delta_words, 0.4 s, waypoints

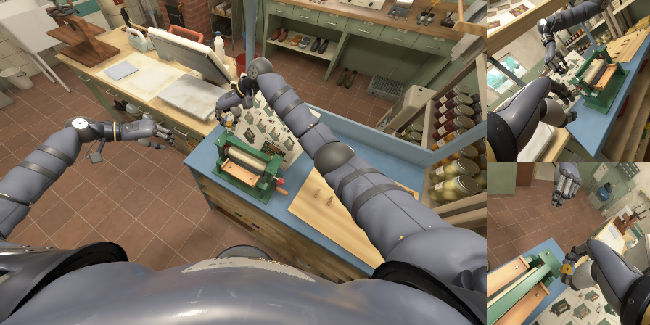R -54 481 468, 3 100 -2, -98 3 18, 17, tips 15 30 124, 23 62 125, 6 63 126, -10 43 56, -22 42 51. L -275 497 379, 40 90 15, -84 43 -32, 20, tips 15 -30 125, 24 -64 126, 7 -64 126, -10 -40 66, -22 -39 59. Base. Camera 747, 0 85 52, 100 0 0

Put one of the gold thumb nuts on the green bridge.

R left 11 down 23 away 8 tipaway 1 ccw 3 close 14t501514496i499494499m500492497r500500500l500500500 L right 1 up 1 open 1t500501500i500500500m500500500r500500499l500500500 B500500500
